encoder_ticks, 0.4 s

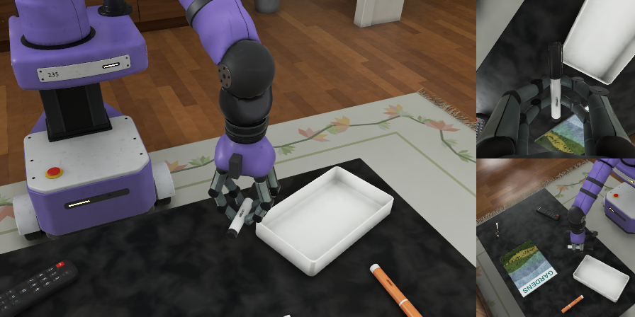R joints -26 62 -12 67 13 53 -35, 647 214 101, 0 0 -100, 68 74 0, 11, tips 18 -13 146, 18 14 146, -18 13 146, -18 -14 146. Torso joints 248. Camera 1166 -16 624, -74 31 -60, 39 92 0
1751,2755,1913,2807,2201,2646,1648,11,18,-13,146,18,14,146,-18,13,146,-18,-14,146,248

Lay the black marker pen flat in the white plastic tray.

1674,2797,1863,2732,2250,2686,1813,0,18,-1,140,18,-4,138,-18,-5,138,-18,4,138,249
